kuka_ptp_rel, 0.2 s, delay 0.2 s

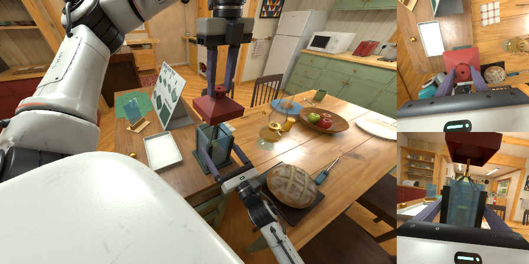R joints 29 4 -65 81 -13 12 -139, 439 259 110, 33 93 17, 94 -33 0, 112. L joints 127 48 -99 88 115 -110 113, 448 286 332, 0 0 -100, 95 -32 0, 46. Torso joints 405. Base. Head 45 41. Camera 130 59 501, 53 53 -66, 70 -71 0

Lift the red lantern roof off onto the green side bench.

R: GRIP(104.9)
L: PTP_REL {A1 0.03, A2 -0.21, A3 0.09, A4 -0.34, A5 0.03, A6 -0.18, A7 -0.07}
L: GRIP(36.3)
